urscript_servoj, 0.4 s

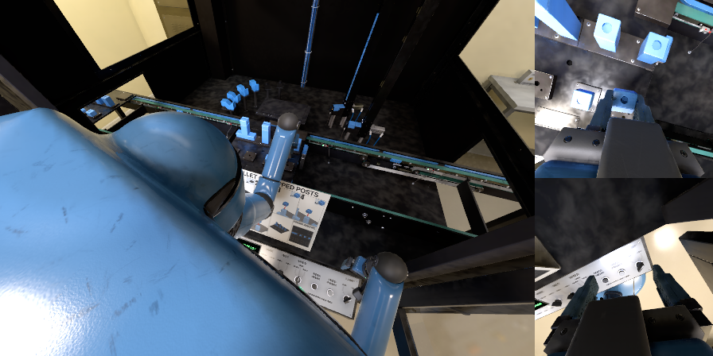R joints -25 0 115 -1 -110 10, 407 -67 113, 8 3 -100, 26 -97 0, 94. L joints 29 26 102 -3 -106 8, 553 487 245, 29 22 -93, 61 -79 0, 37. Torso joints 686. Base. Head 51 53. Camera 77 58 854, 38 47 -80, 77 -63 0
servoj([-0.4340, -0.0051, 2.0044, -0.0128, -1.9134, 0.1675]) # right
rq_move(0) # right
servoj([0.4989, 0.4484, 1.7773, -0.0556, -1.8567, 0.1327]) # left
rq_move(155) # left
set_torso([0.686])
set_base([0.000, 0.000, 0.0000])
set_head([0.8842, 0.9234])

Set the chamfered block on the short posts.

servoj([0.4772, 0.5325, 1.6844, -0.1779, -1.8742, 0.4015]) # left
rq_move(255) # left
set_base([0.000, 0.000, -0.0002])
